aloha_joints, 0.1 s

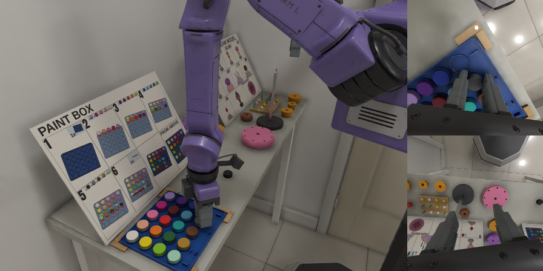R joints 137 43 63 122 -29 -96 67, 384 -127 1089, 0 0 -100, -50 87 0, 60. L joints 136 25 -24 131 -9 -1 35, 293 398 805, 0 0 -100, -87 50 0, 27. Torso joints 765. Base. Camera -70 778 1335, 60 -63 -50, -73 -69 0
[2.381, 0.438, -0.419, 2.278, -0.154, -0.012, 0.609, 0.29, 2.395, 0.757, 1.094, 2.134, -0.505, -1.673, 1.167, 0.64, 0.765, 0.000, 0.000, 0.000]

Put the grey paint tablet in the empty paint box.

[2.372, 0.442, -0.412, 2.268, -0.153, -0.011, 0.609, 0.23, 2.394, 0.755, 1.094, 2.131, -0.505, -1.673, 1.167, 0.64, 0.765, 0.000, 0.000, 0.000]
